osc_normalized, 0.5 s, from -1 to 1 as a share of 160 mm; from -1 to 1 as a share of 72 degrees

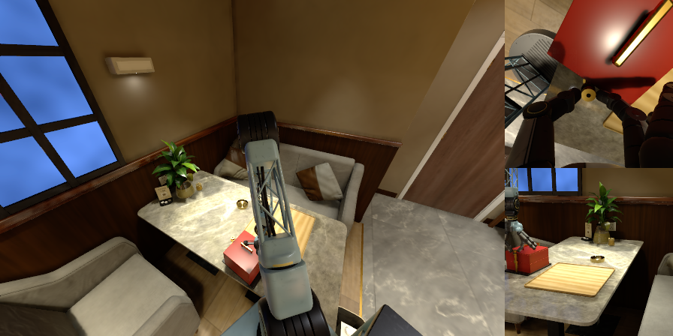R 383 -197 164, 0 0 -100, 75 -66 0, 24, tips 0 -25 176, 30 125 157, 0 22 178, -30 122 160. Base. Camera 11 150 1089, 67 -50 -55, -60 -80 0

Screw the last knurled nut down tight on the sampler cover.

[0.000, -0.002, -0.003, 0.001, -0.002, -0.757, 0.91, 0.000, 0.040, -0.012, 0.000, -0.090, 0.069, 0.000, -0.067, -0.022, 0.000, -0.090, 0.071, 0.000, 0.000, 0.000]
